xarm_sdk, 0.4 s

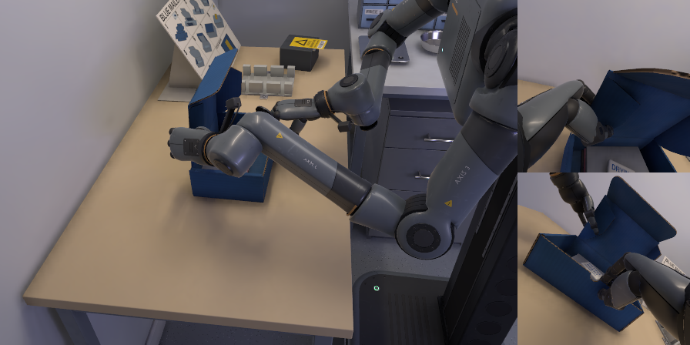R 476 -33 64, 44 4 -90, 89 5 44, 0, tips 16 43 121, 24 56 125, 6 55 124, -13 55 122. L 642 73 139, 14 -86 -50, -99 -15 -2, 10, tips 15 -25 123, 24 -50 125, 6 -52 124, -13 -55 121. Base. Camera 348 865 699, 14 -76 -63, -99 -16 -3
right.set_servo_cartesian([475.8, -32.9, 64.2, 153.7, -0.5, 93.7])
right.set_gripper_position(0)
right.move_thumb(16.1, 42.6, 121.4)
right.move_index(24.2, 55.5, 125.3)
right.move_middle(5.6, 55.5, 124.0)
right.move_ring(-13.3, 54.9, 122.0)
left.set_servo_cartesian([641.7, 73.5, 138.7, -177.8, -60.3, -83.1])
left.set_gripper_position(84)
left.move_thumb(15.4, -24.9, 122.7)
left.move_index(23.7, -49.6, 124.6)
left.move_middle(5.6, -52.2, 124.2)
left.move_ring(-13.3, -54.9, 120.8)
base.move(0.0, 0.0, 0.0)

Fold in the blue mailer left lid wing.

right.set_servo_cartesian([477.5, -33.7, 52.3, 154.2, -0.3, 93.5])
right.move_thumb(21.4, 69.4, 107.6)
right.move_index(22.2, 33.6, 115.0)
right.move_middle(5.6, 45.9, 119.1)
right.move_ring(-12.2, 46.9, 118.7)
left.set_servo_cartesian([643.0, 82.2, 139.8, -178.0, -59.8, -84.8])
left.set_gripper_position(386)
left.move_thumb(17.1, -10.2, 122.9)
left.move_index(26.9, -77.6, 122.1)
left.move_middle(5.6, -73.5, 123.2)
left.move_ring(-15.5, -73.9, 120.8)
